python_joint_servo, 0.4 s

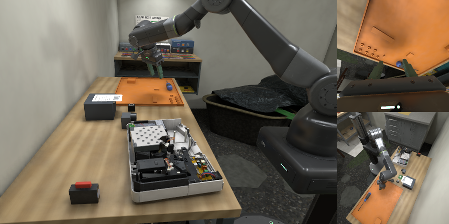R joints 33 63 43 -23 78 -70, 557 -498 127, -26 -29 -92, 68 -74 4, 55. Torso joints 490. Camera 566 523 379, -7 -91 -41, -100 6 5
arm.servo_j([0.578, 1.101, 0.753, -0.403, 1.368, -1.214])
arm.gripper.move(0.055)
torso.move(0.490)

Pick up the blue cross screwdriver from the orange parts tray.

arm.servo_j([0.628, 1.101, 0.788, -0.542, 1.293, -1.421])
arm.gripper.move(0.060)
